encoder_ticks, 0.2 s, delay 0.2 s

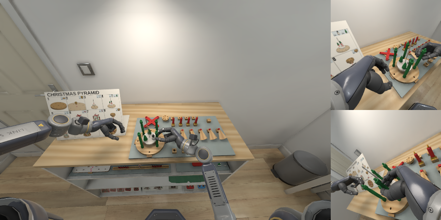R joints 25 -2 -35 105 63 -49 22, 450 43 129, 0 98 -19, 100 0 -2, 11, tips 16 34 124, 24 60 125, 7 60 125, -10 43 56, -22 42 50. L joints 77 103 -116 100 -23 31 152, 452 241 141, -15 -55 -82, -96 27 0, 31, tips 15 -24 124, 24 -70 125, 6 -70 125, -10 -40 66, -21 -39 60. Torso joints 626. Base. Camera 116 2 614, 74 0 -67, 1 -100 0
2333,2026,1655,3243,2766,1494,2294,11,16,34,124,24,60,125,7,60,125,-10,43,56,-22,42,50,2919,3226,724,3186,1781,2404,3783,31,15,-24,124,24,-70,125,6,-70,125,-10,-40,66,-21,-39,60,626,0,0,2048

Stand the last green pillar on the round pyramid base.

2334,2022,1657,3232,2778,1498,2273,0,17,46,121,23,54,124,6,54,122,-11,43,56,-21,42,50,2919,3226,724,3186,1781,2404,3783,31,15,-24,124,24,-70,125,6,-70,125,-10,-41,66,-21,-39,60,626,0,0,2048
